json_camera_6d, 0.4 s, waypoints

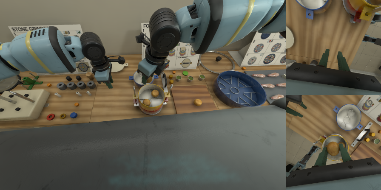R 21 -76 423, -14 38 91, 64 -67 38, 38. L -171 -61 505, 0 50 87, 5 87 -50, 27. Base. Head -6 60. Camera 553, 0 -50 -87
{"right": {"position": [0.021, -0.076, 0.423], "rotation": [-0.758, -0.635, 0.148, 0.636, -0.671, 0.380], "gripper": 0.038}, "left": {"position": [-0.171, -0.061, 0.505], "rotation": [0.999, -0.045, 0.029, 0.054, 0.866, -0.497], "gripper": 0.027}, "base": [0.000, 0.000, 0.000], "head": [-0.101, 1.052]}

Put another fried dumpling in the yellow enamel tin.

{"right": {"position": [0.016, -0.041, 0.480], "rotation": [-0.757, -0.638, 0.141, 0.636, -0.671, 0.381], "gripper": 0.037}, "left": {"position": [-0.171, -0.063, 0.503], "rotation": [0.999, -0.046, 0.028, 0.054, 0.868, -0.494], "gripper": 0.027}, "base": [0.000, 0.000, 0.000], "head": [-0.099, 1.050]}
